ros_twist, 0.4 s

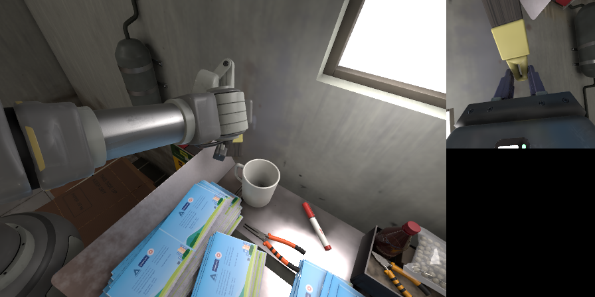R 621 230 1089, 22 81 -55, -97 22 -7, 31. Camera 538 -207 1399, 10 69 -71, 99 -13 1

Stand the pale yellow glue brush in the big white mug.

twist: {linear: {x: 0.141, y: -0.150, z: -0.001}, angular: {x: 0.56, y: 0.04, z: -0.25}}
gripper: {position: 0.000}
